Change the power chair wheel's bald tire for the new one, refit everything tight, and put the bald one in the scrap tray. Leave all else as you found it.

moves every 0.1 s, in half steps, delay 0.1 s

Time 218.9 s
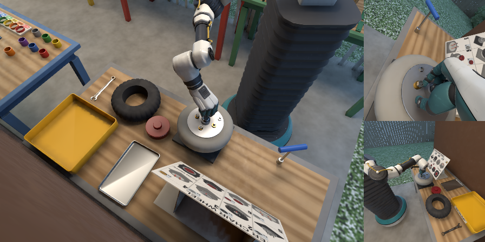C559 R521687374500600500574500432013t514530624i514571627m506544575r490540566l479539559e521630466

R548496481i501492498
R513496451
R473500449
R454500481i500501500
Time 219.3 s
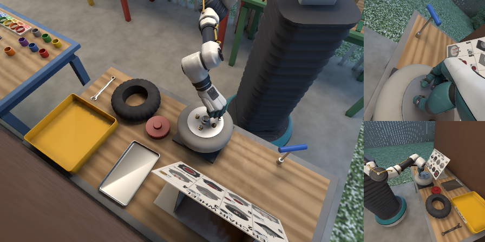C559 R524687368500600500574500432015t520523626i515563625m506544574r490540566l479539559e527636458

R460498520t494507499
R489496547t499502499
R527494551
R550492520i500499500
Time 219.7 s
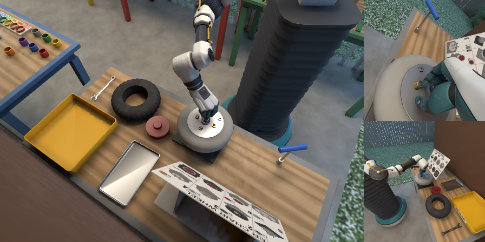C559 R521687373500600500574500432013t514530624i514571626m506544575r490540566l479539559e521631465

R548494483i501492499
R513496453i500497500
R471500451i500499500
R454498483t497502500
